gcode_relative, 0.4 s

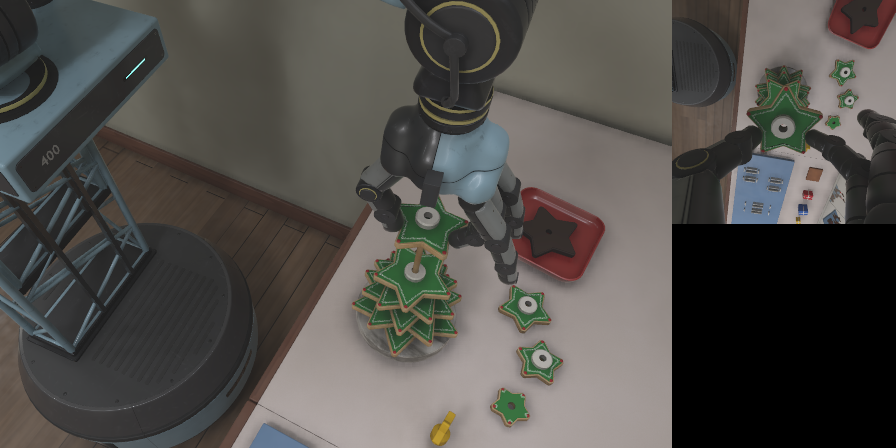R 703 -15 262, 0 3 -100, 100 8 1, 51, tips 0 -38 175, 30 95 176, 0 36 178, -30 97 176. Camera 746 -380 759, -23 54 -81, 92 39 0

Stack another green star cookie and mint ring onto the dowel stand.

G91 G1 X-1.8 Y-0.4 Z-6.8 A0.4 B0.2 C0.0 S36.4
